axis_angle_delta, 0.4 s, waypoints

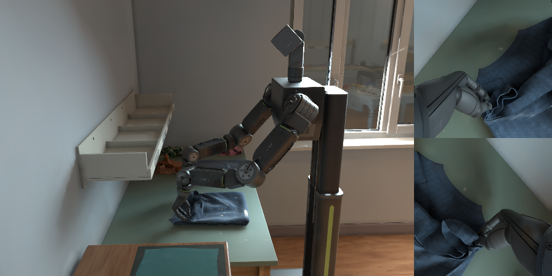R 533 -111 40, -42 -1 -91, 91 2 -42, 0, tips 12 33 105, 18 42 105, 4 41 106, -11 38 102, -23 40 92. L 536 112 38, -42 4 -91, -90 8 42, 0, tips 13 -28 104, 18 -39 105, 3 -38 105, -10 -39 102, -23 -40 92. Base. Camera 433 1552 867, 0 -95 -31, -100 1 -2

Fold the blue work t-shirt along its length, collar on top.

right position: 0.1 0.0 -0.1; rotation: -0.44 0.69 -0.57 0.4; thumb: 0.6 3.6 -2.2; index: -0.4 -2.1 -1.2; middle: 0.1 -1.2 -0.7; ring: 0.0 0.0 0.0; little: 0.0 0.0 0.0
left position: 0.1 0.0 -0.2; rotation: 0.42 0.67 0.61 0.3; gripper: 0.0; thumb: 0.4 -3.4 -1.7; index: -0.3 1.9 -1.0; middle: 0.2 0.9 -0.6; ring: 0.0 -0.1 0.0; little: 0.0 0.0 0.0
base: 0.0 0.0 0.0
